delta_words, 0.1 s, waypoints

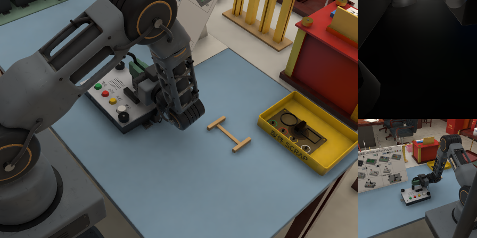R -79 689 773, -65 0 76, -76 3 -65, 7. Base. Camera 787, 3 75 66, 100 -4 0

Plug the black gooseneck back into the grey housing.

R down 1 away 1 tipnear 1 cw 1 tipright 1 open 29 B500500500
